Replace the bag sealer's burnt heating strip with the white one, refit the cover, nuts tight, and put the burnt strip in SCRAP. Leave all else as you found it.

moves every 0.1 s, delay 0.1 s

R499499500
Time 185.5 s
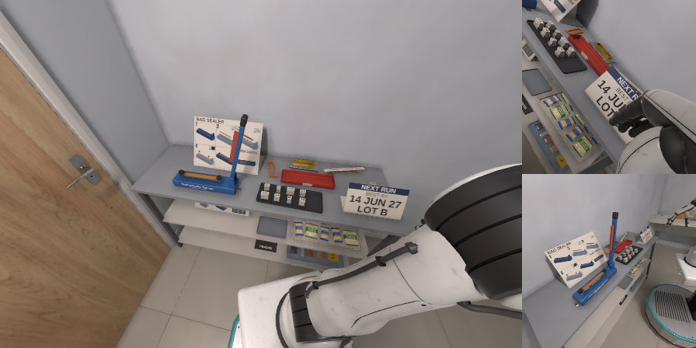C545 R641637302501600499481501598136t521485675i530648677m506649678r482650673l460647646e555537266

Ri499500500m500498500
Ri497500500m500473498r500485502l500497502
Ri494500500m501437479r501441491l502469509
Ri493500499m502423446r502417458l509424494
Rm503446439r503431425l510414454
Rm502478457r502469435l506446436
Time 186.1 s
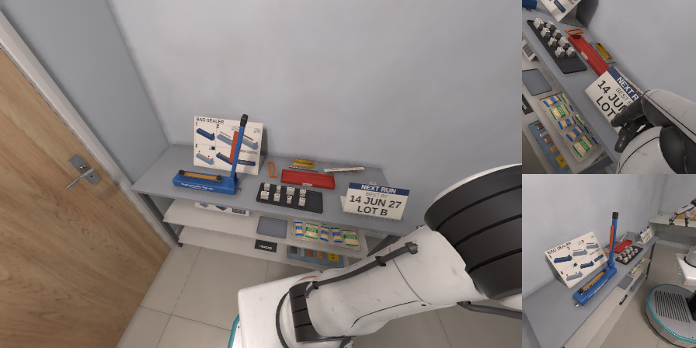C545 R641636302500600499481501598110t521484675i524647677m507584654r483588660l464608655e555537266

Rm501496484l501487452
Rm500499491r501500492l499502479
Rr501500497l501500495
Rl501500497 B502503495
Rl501500497 B506510483
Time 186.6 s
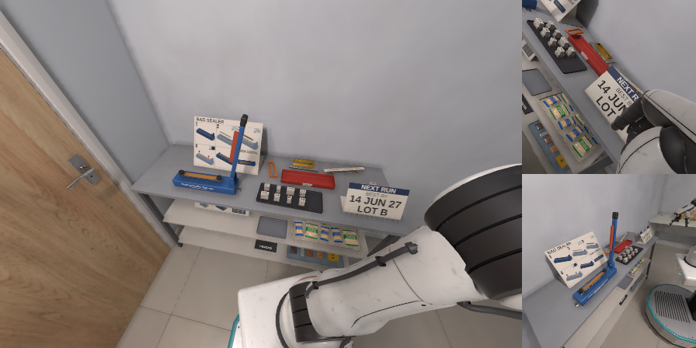C545 R641636302501600499481501598097t521484675i522643678m509562607r486557595l469555588e555537266

Rl501501498 B511519468
Rl501501498 B517527454
B521532443
B524536435
R499500501 B525538434
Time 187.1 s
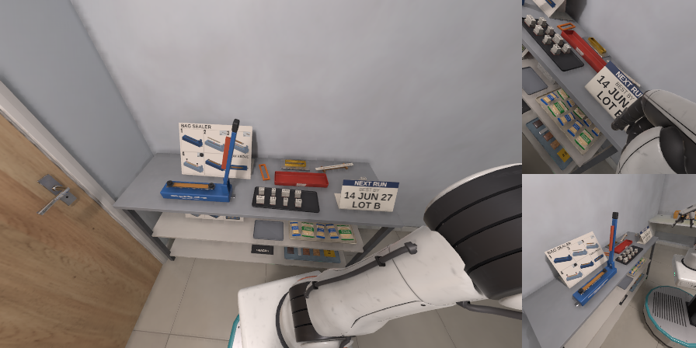C545 R640636302500600499481501598097t521484675i522643678m508562606r486557594l470556585e555537266

B524537434
B521533440
B518527450
B513520464
B507512480
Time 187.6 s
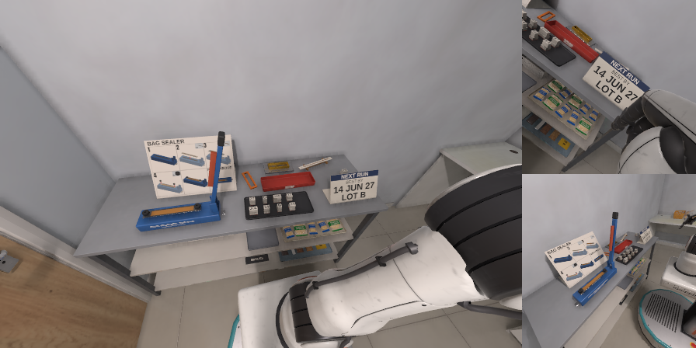C545 R641636302501600500481500598097t521484675i522643678m508562606r486557594l470556584e556537266

hold
hold
hold
hold
hold
